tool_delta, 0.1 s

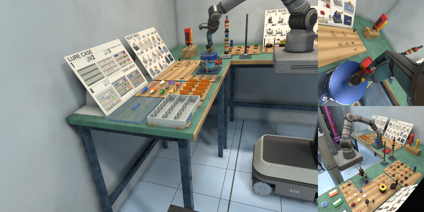R 282 273 1400, 0 100 -1, 5 1 100, 7, tips 12 25 105, 13 52 106, 6 38 53. Base. Camera 1223, -5 42 91, 99 11 0

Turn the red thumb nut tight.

R502498499499501569493t505513496i502486495m500500500 B500500500
